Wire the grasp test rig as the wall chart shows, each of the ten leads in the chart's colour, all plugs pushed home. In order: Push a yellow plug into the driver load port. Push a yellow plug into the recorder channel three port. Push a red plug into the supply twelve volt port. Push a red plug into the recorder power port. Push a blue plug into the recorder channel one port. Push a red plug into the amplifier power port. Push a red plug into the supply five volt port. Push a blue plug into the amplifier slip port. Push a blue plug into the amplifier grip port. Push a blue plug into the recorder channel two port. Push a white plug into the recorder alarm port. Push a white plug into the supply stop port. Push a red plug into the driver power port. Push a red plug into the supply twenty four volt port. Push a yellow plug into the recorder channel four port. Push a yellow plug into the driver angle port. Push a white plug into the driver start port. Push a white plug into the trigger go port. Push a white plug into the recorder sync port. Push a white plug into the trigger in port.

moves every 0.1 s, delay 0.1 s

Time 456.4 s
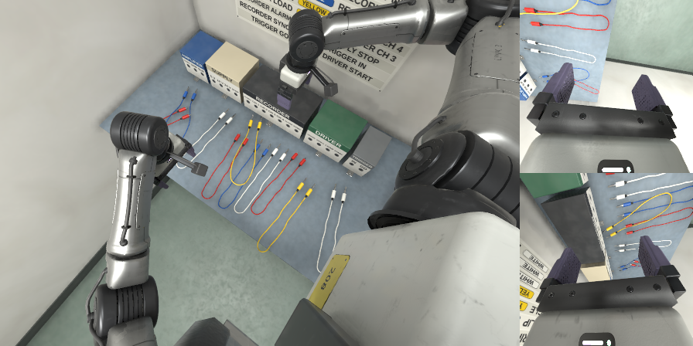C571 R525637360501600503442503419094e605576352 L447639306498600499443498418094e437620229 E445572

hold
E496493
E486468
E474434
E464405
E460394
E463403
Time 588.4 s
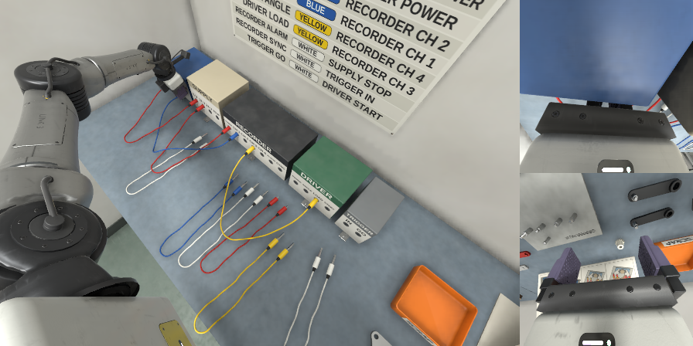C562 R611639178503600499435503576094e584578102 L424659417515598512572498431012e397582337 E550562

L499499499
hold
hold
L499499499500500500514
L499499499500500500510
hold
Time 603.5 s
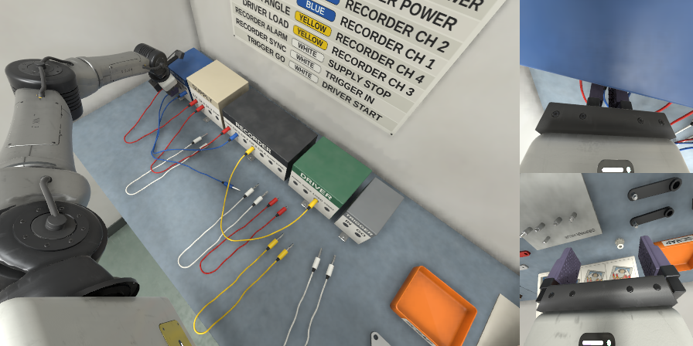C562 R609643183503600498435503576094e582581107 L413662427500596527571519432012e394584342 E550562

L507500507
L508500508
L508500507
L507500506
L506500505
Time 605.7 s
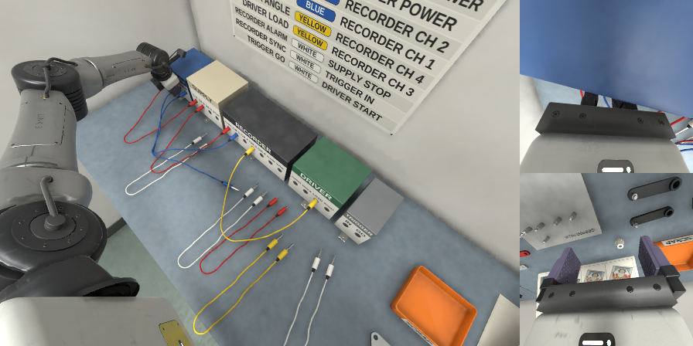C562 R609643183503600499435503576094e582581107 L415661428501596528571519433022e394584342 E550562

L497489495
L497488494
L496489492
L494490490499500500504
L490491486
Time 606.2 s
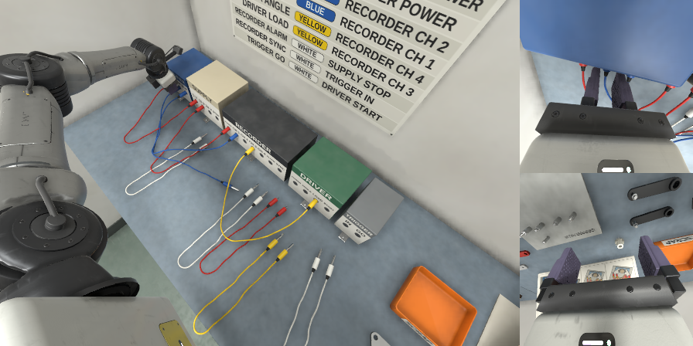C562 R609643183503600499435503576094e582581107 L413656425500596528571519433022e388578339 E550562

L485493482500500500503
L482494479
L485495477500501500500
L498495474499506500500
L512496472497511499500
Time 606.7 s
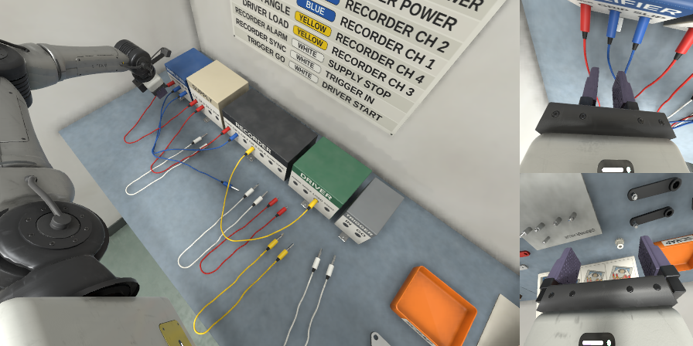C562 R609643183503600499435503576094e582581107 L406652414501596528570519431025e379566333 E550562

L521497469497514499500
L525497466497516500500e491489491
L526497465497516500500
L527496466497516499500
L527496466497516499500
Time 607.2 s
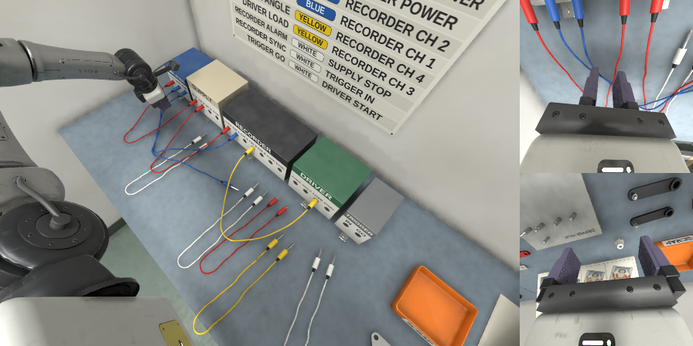C562 R609642183503600499435503576094e582581107 L418650396508597522549515414025e375559328 E550562

L527497466496516500500
L526497466496516500500
L526497466497516499500
L527497465497516499500
L526498466497516499500
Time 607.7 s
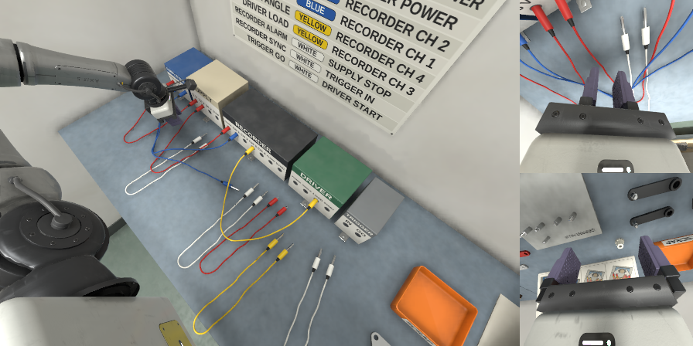C562 R609642183503600499435503576094e582581107 L433648377514598513520510403025e374556327 E550562

L526502466497516499500
L526508467497515500500
L526512467497515500500
L525514468497515499500
L524514468497515499500
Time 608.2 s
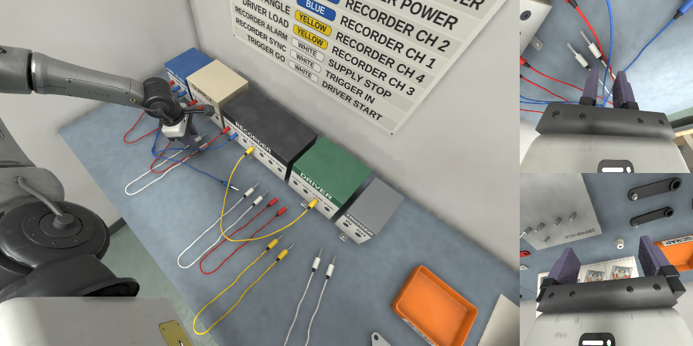C562 R609642183503600499435503576094e582581107 L448651358517598503491504401025e377561331 E550562

L525514467497516500500
L525514468497515500500
L523513471497514499500
L519511475498512499500
L515510479498510500500
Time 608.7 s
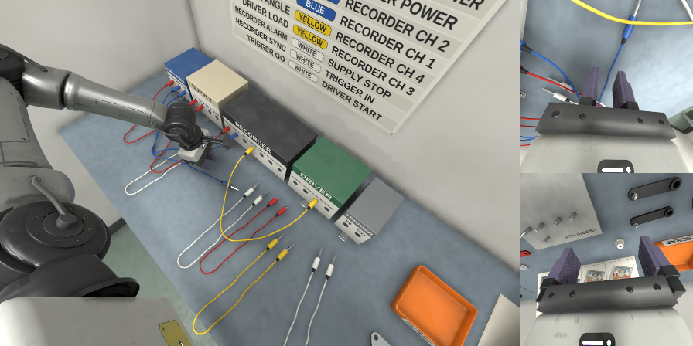C562 R609642183503600499435503576094e582581107 L461659341518598493463500407025e383572336 E550562

L510510486499506500500
L507510493499503500500
L503511497499502500500
L500512498
L499513499
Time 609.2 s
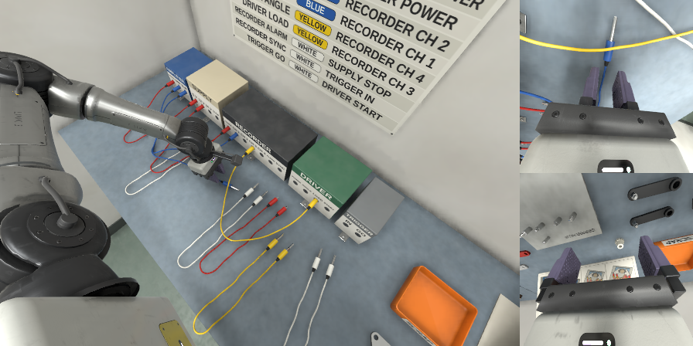C562 R609642183503600499435503576094e582581107 L466665336517598489455498411025e386579338 E550562

L500513500
L502511499
L504509498
L505507498e507505503
L506505498
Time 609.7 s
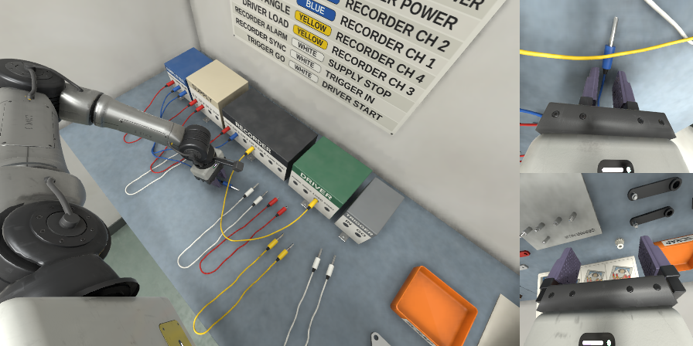C562 R609642183503600499435503576094e582581107 L467671335517598489455498411025e388583338 E550562

L508503497
L508502495
L508501495
L508501496
hold
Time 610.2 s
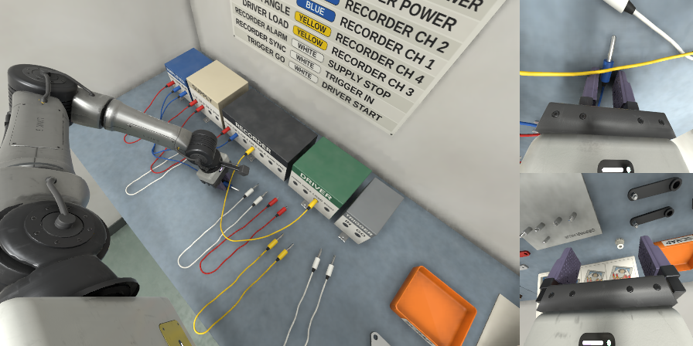C562 R609643183503600499435503576094e582581107 L471673333517598489455498411025e391587340 E550562

hold
L500500500
hold
L500500500500500500475
hold
hold
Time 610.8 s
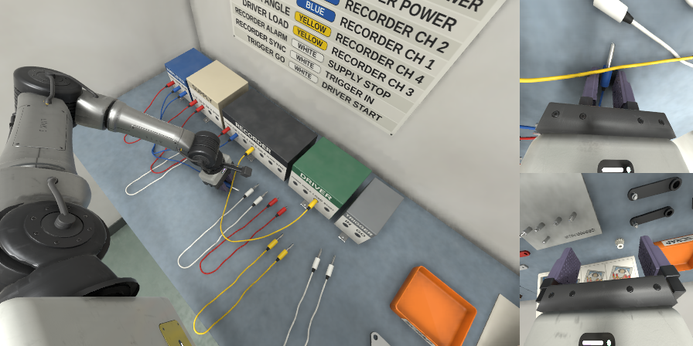C562 R609643183503600499435503576094e582581107 L472673333517598489455498411025e392587340 E550562

hold
hold
hold
hold
hold
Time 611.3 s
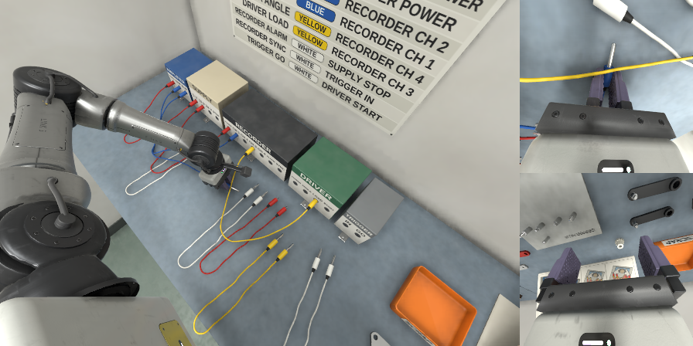C562 R609643183503600499435503576094e582581107 L472673333517598489455498411012e392587340 E550562

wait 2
L497499501
L494498503
L491497505
L490497506
L491497506
L490496506
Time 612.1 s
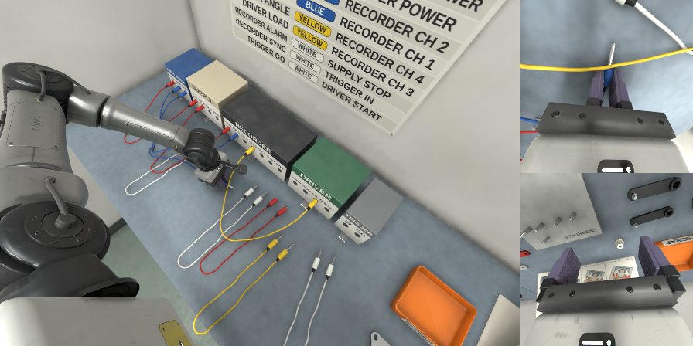C562 R609643183503600499435503576094e582581107 L468672335517598489455498411012e388583339 E550562

L487494507
L485492509
L486491508500498500500
L488491507500496500500
L493493505500492500500
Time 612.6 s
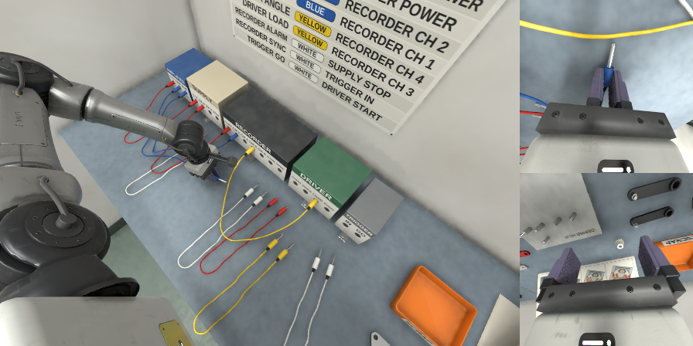C562 R609643183503600499435503576094e582581107 L460668339517598490457498410012e384575336 E550562

L498494503500488500500
L501494503500486500500
L501494503500485500500
L501494503500484500500
L501494503500484500500
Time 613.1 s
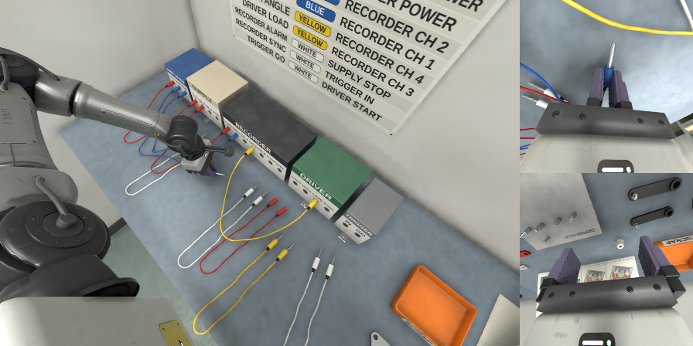C562 R609643183503600499435503576094e582581107 L459664341519598494480498402012e382572335 E550562

L502493503500485500500
L502493503500485500500
L501493503500484500500
L502494503500484500500
L502494503500484500500
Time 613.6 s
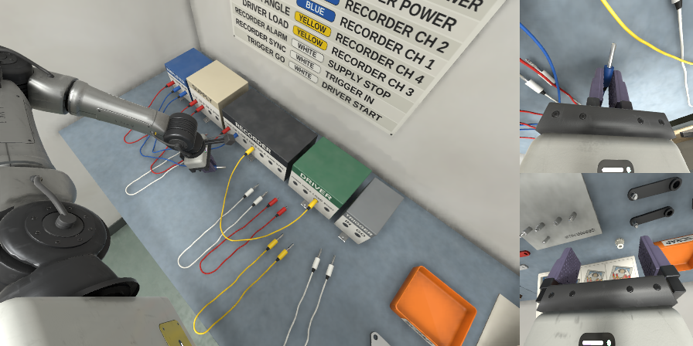C562 R609643183503600499435503576094e582581107 L460661343520598500510498401012e381571335 E550562

L503495503500484500500
L504498504501485500500
L506501505500485500500
L507503505500484500500
L507504506500484500500
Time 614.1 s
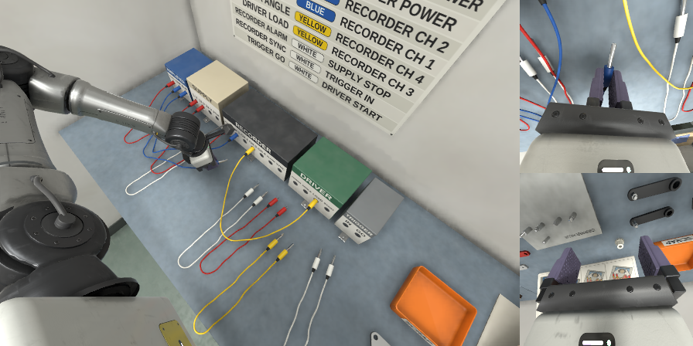C562 R609643183503600499435503576094e582581107 L462659345519598506540498408012e383573336 E550562

L507503506500484500500
L507502506500485500500
L507503506500486500500
L507503506500487500500
L506502505501489500500
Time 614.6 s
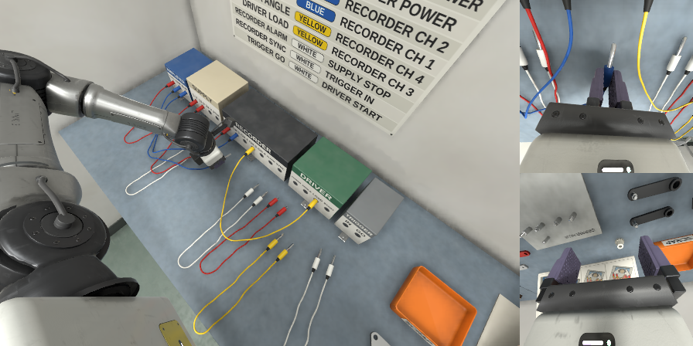C562 R609643183503600499435503576094e582581107 L466661348517598511564498424012e386578338 E550562

L505501503500492500500
L504501503500495500500
L505501505
L506501505500499500500
L505500505
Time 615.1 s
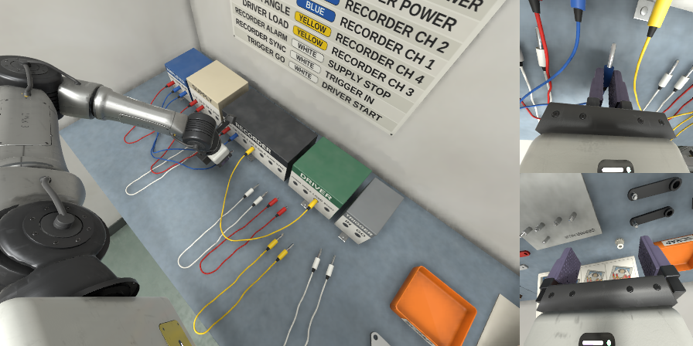C562 R609643183503600499435503576094e582581107 L468662350515598513572498431012e389581339 E550562

L505499506
L506500506
L506500506
L505500505
L503500503
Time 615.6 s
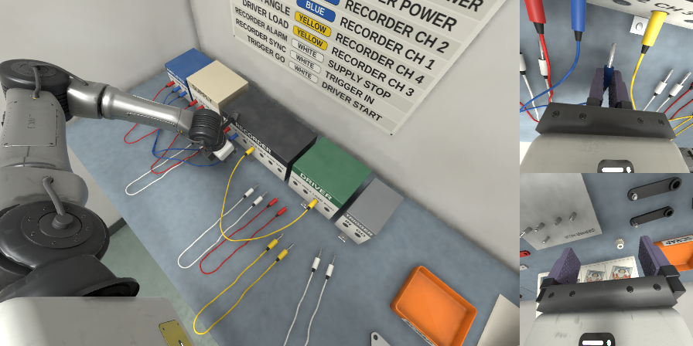C562 R609643183503600499435503576094e582581107 L471662353515598513573498431012e391583340 E550562

hold
hold
L501500502
L503500504
L506500506
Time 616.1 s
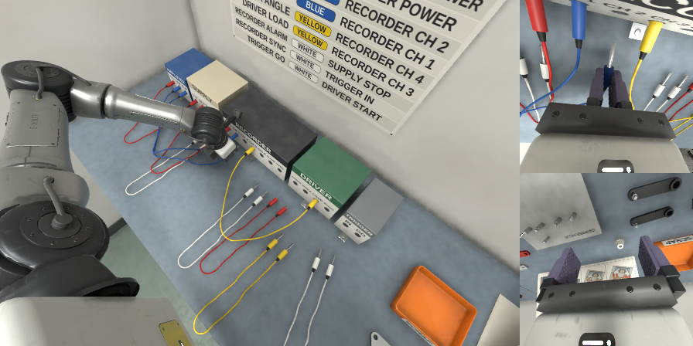C562 R609643183503600499435503576094e582581107 L472662355515598513573498431012e391584340 E550562

L508501507
L507501507
L505500505
L504500504
L504500505
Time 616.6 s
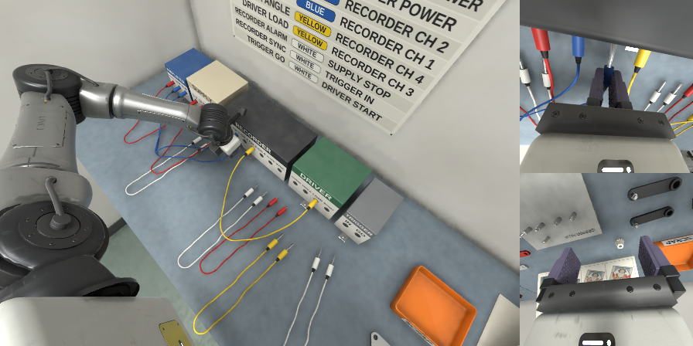C562 R609643183503600499435503576094e582581107 L476662358515598513572498431012e394587341 E550562

L503500504
L502500503e503498502
L501500502
L502500503
L502500503
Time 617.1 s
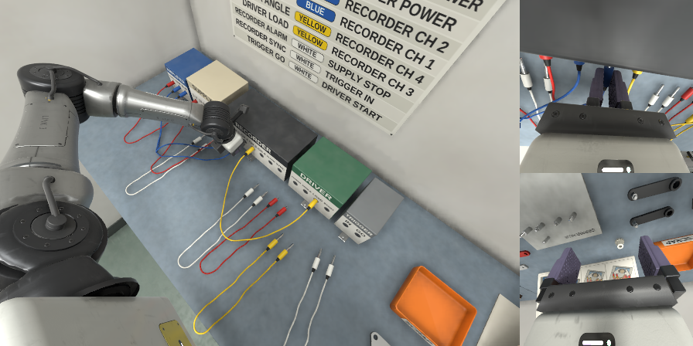C562 R609643183503600499435503576094e582581107 L477662360515598513573498431012e395587342 E550562

L502500503
L502500502
hold
hold
hold
L501500501
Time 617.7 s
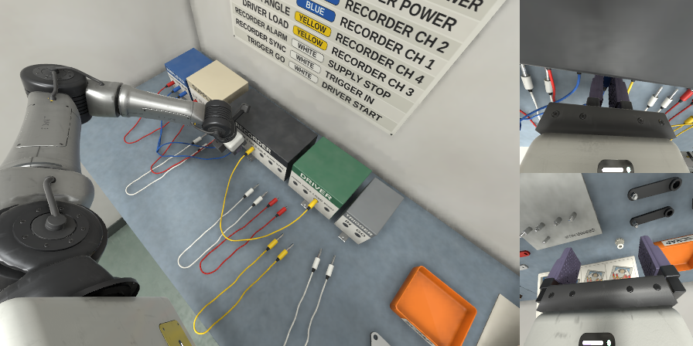C562 R609643183503600499435503576094e582581107 L478662361515598513572498431012e396587342 E550562

L503500503
L504500504
L504500504
L504500504
L504500505
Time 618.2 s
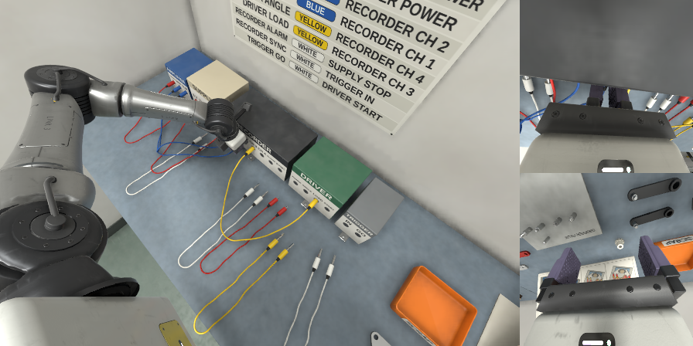C562 R611639178503600499435503576094e584578102 L481659357515598513572498431012e399585337 E550562

L505499505
L505499505
L505500505500500500500
L506500506
L507500508
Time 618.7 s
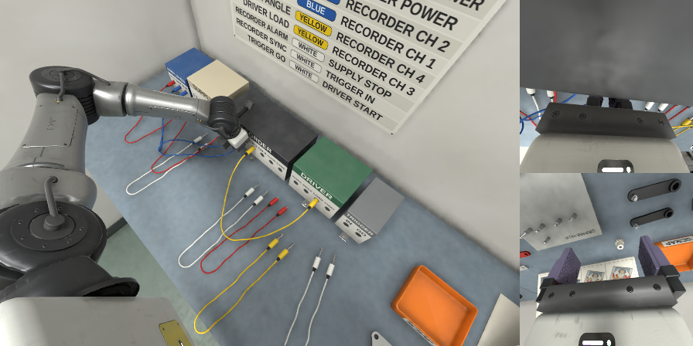C562 R611639178503600498435503576094e584578102 L482659358515598512572498431012e401586338 E550562

L507500509
L507500508
L506500507
hold
hold
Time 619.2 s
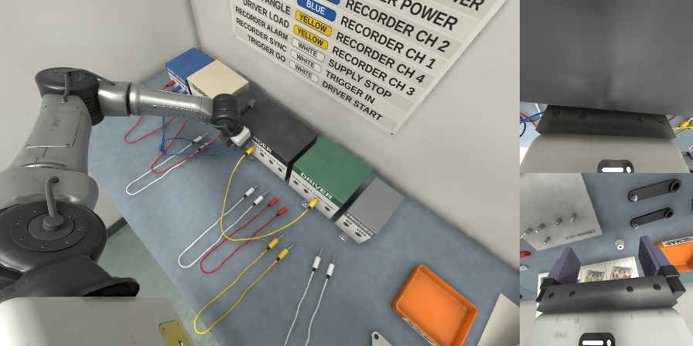C562 R611640178503600498435503576094e584578102 L484659360514598512572498431012e402586338 E550562

hold
L503500504
L501500503
L500500501
L499500500
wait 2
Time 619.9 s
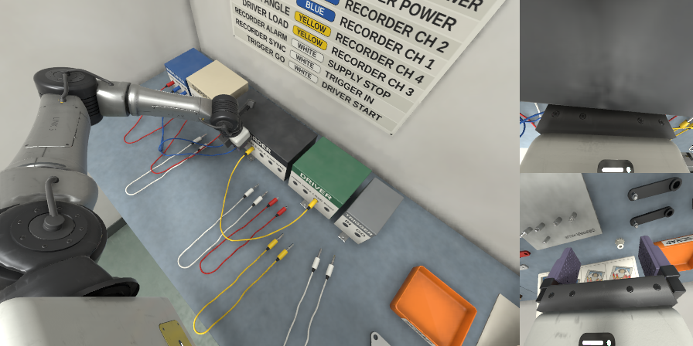C562 R609643183503600499435503576094e582581107 L482662365515598513572498431012e400589343 E550562

hold
hold
L499500500500500500514
L499500500500500500510
hold
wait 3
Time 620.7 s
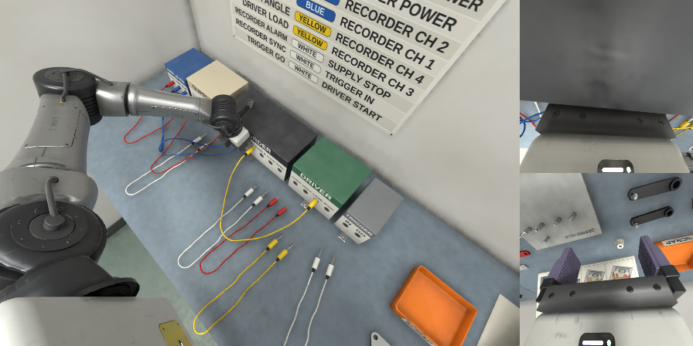C562 R609643183503600499435503576094e582581107 L481662365515598513572498431022e400589343 E550562

L500498499
L499494498
L497491497
L496489496
L495488495
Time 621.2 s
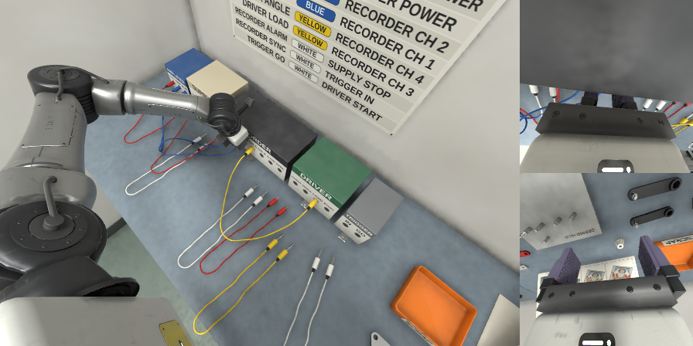C562 R609643183503600499435503576094e582581107 L480659363515598513572498431022e398587343 E550562

L493489494
L489491494
L485492493
L480492491
L476493491
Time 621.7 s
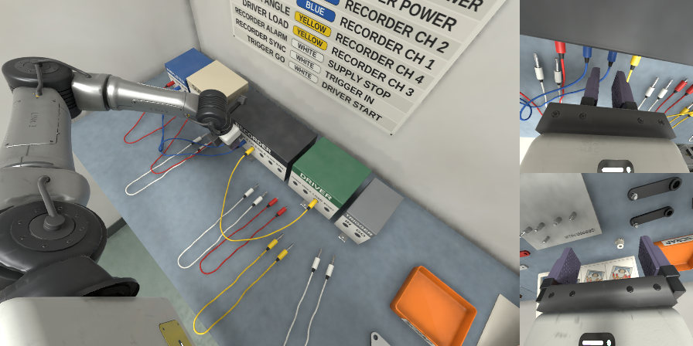C562 R609643183503600499435503576094e582581107 L473653359515598513572498431022e391581340 E550562

L475495495
L475497503500501500500
L474500512
L472502520500501500500
L471503523500501500500
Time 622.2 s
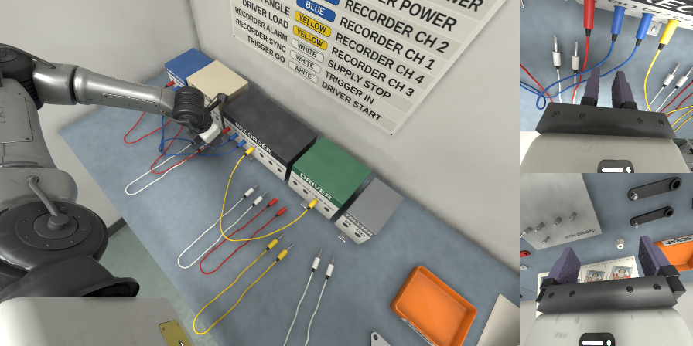C562 R609643183503600499435503576094e582581107 L459652363515598513571498430022e382570335 E550562

L472503522500501500500
L476502519500501500500
L480502516500501500500
L485502512500501500500
L490501508
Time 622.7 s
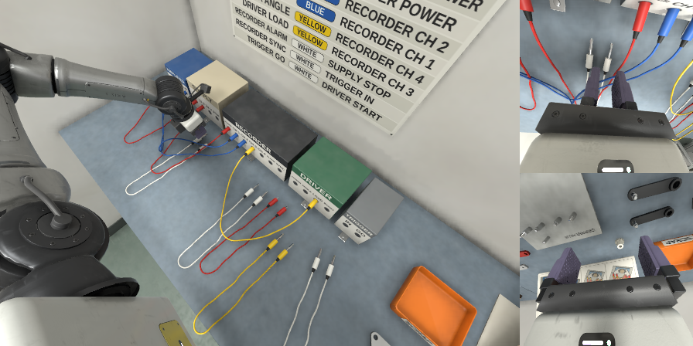C562 R609643183503600499435503576094e582581107 L447654373516598512570498429022e379565333 E550562

L495500505
L498500503
hold
hold
L498503501500501500500
L495507502500502500500
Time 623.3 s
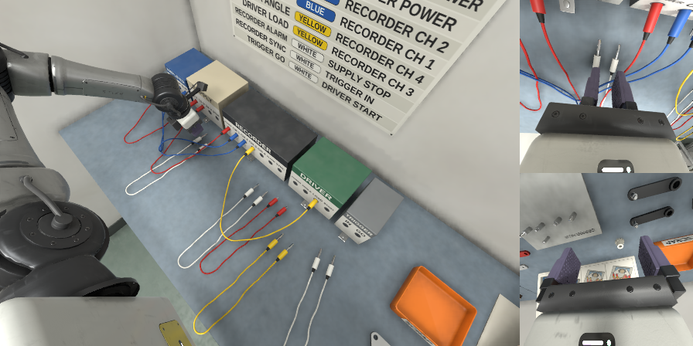C562 R609643183503600499435503576094e582581107 L445654374516598512570498428022e378565332 E550562

L493511503500502500500
L493513503500502500500
L496514502
L498514501
L500513500
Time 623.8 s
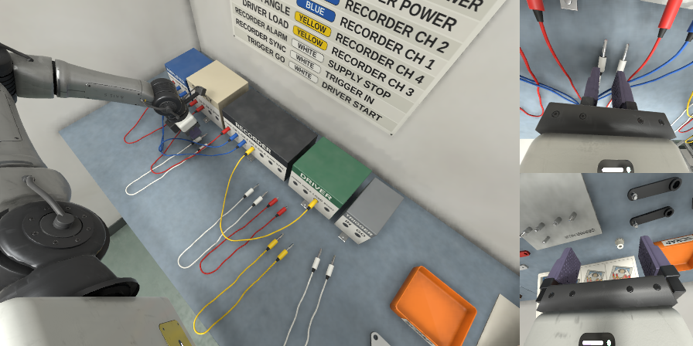C562 R609643183503600499435503576094e582581107 L442660375516598512567498426022e380567333 E550562

L500513500
L500513500
L500512499
L501509498
L502506497
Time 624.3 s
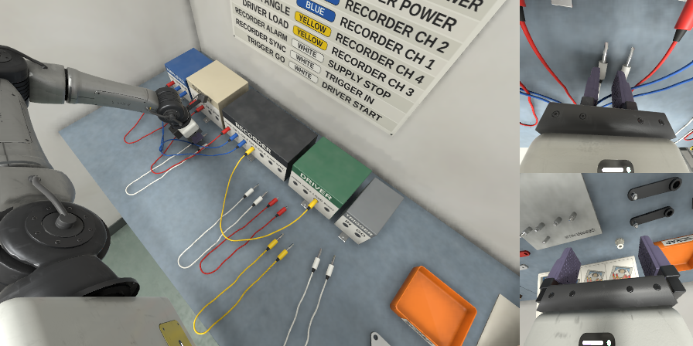C562 R609643183503600499435503576094e582581107 L442667375516598512568498426022e381571335 E550562

L504504495
L505502494
L505501493
L505500492
L505500492
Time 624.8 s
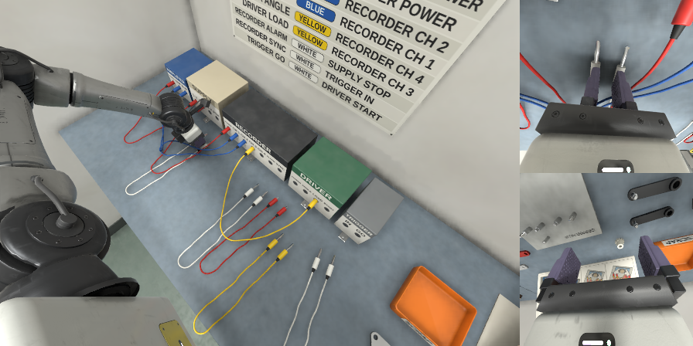C562 R609643183503600499435503576094e582581107 L444669372516598512568498426022e382572335 E550562

L505500492
L504501494
L503502495
L501505496
L500507498
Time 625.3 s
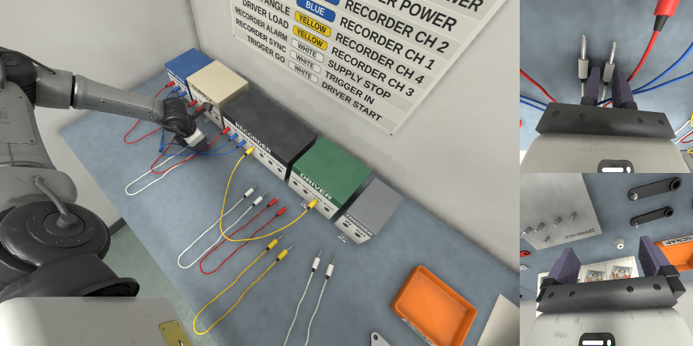C562 R609643183503600499435503576094e582581107 L447669369516598512568498426022e382572335 E550562

L500508500
L501507500
L501504500
hold
L500500500
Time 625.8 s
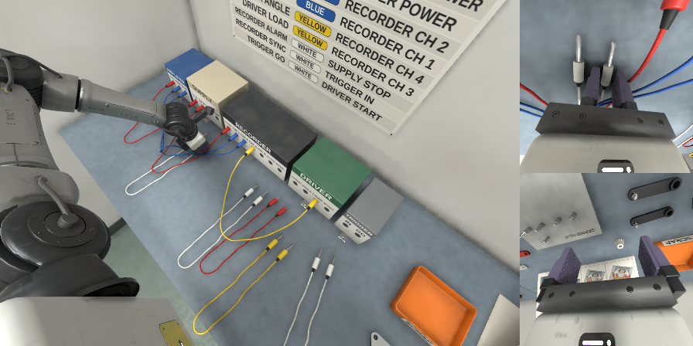C562 R609643183503600499435503576094e582581107 L447673368516598512568498426022e383574336 E550562

hold
hold
L500501500
L500502500500501500478
hold
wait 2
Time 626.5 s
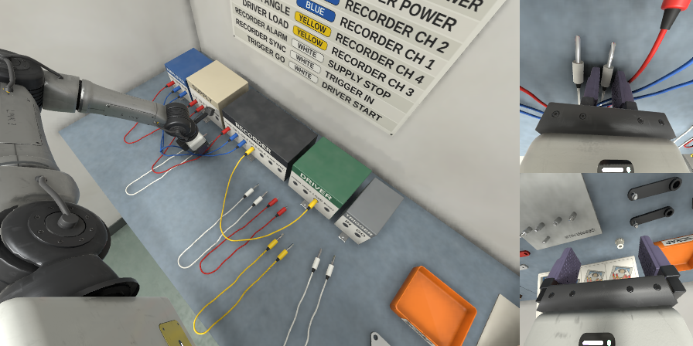C562 R609643183503600499435503576094e582581107 L447673368516598512567498426022e383575336 E550562

hold
hold
hold
hold
L500496500
L501491501
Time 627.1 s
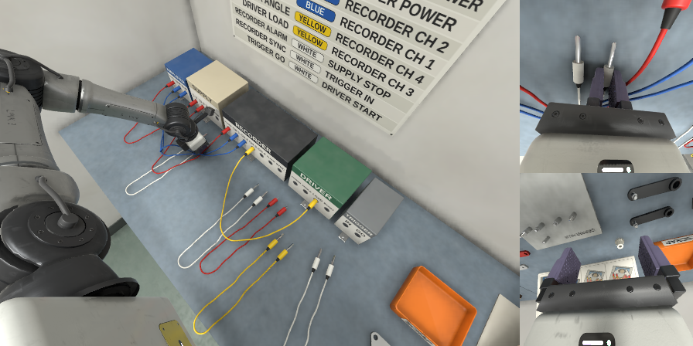C562 R609643183503600499435503576094e582581107 L447673368516598512567498426012e383574336 E550562

L501488502
L501487502
L500487501
L500487501
L501487501
